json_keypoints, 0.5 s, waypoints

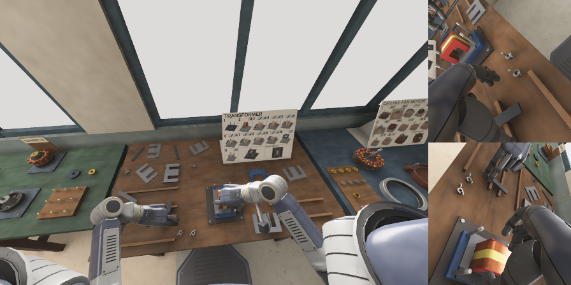R 294 -85 924, 13 0 -99, 16 99 2, 38, tips 15 8 119, 16 79 112, 6 43 75, -10 40 66, -21 39 59. L 270 194 856, 12 -1 -99, 9 100 0, 96, tips 15 12 123, 23 -106 124, 6 -106 125, -10 -40 66, -21 -39 60. Base. Camera 109 -8 1539, 65 -7 -76, -10 -99 0
{"right": {"points": [277.6, -85.3, 1043.1, 289.1, -113.7, 923.5, 298.4, -56.7, 924.8], "thumb": [15.2, 8.5, 118.8], "index": [15.6, 79.3, 112.4], "middle": [5.9, 43.2, 74.7], "ring": [-10.0, 40.5, 65.9], "little": [-20.9, 39.0, 59.4]}, "left": {"points": [255.6, 195.3, 975.4, 274.7, 251.4, 856.0, 264.4, 135.8, 856.4], "thumb": [14.8, 12.4, 122.9], "index": [23.2, -105.5, 123.9], "middle": [6.4, -106.0, 125.2], "ring": [-9.9, -40.1, 65.9], "little": [-21.2, -38.6, 59.8]}, "base": [0.0, 0.0, 0.000]}

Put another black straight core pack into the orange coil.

{"right": {"points": [301.1, -152.2, 1032.2, 293.2, -170.9, 912.2, 311.9, -134.7, 912.2], "thumb": [16.4, 20.7, 106.7], "index": [17.4, 66.8, 106.6], "middle": [5.9, 43.2, 73.2], "ring": [-10.1, 40.5, 65.1], "little": [-20.6, 39.1, 59.0]}, "left": {"points": [255.5, 195.1, 975.4, 274.7, 251.2, 856.1, 264.4, 135.9, 856.4], "thumb": [14.8, 12.5, 123.1], "index": [22.6, -105.2, 124.7], "middle": [6.8, -106.1, 125.3], "ring": [-10.0, -40.1, 65.9], "little": [-21.1, -38.6, 59.9]}, "base": [0.1, 0.0, 0.000]}
